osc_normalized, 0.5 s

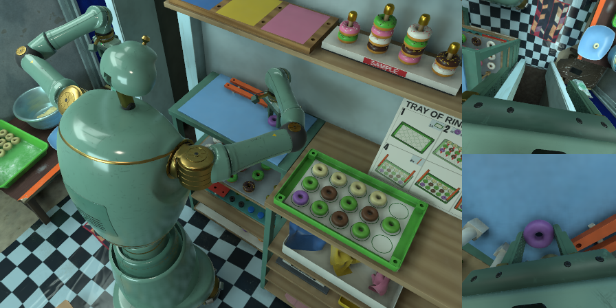R 604 -220 23, 0 0 -100, 48 88 0, 52. L 407 420 169, 0 0 -100, 1 100 0, 110. Base. Camera -355 -700 1105, 51 38 -77, 56 -83 -3

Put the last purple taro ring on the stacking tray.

[0.009, -0.007, 0.297, 0.000, 0.003, 0.000, 0.13, 0.000, 0.000, 0.000, 0.000, 0.000, 0.000, -1.00, 0.000, 0.000, 0.000]
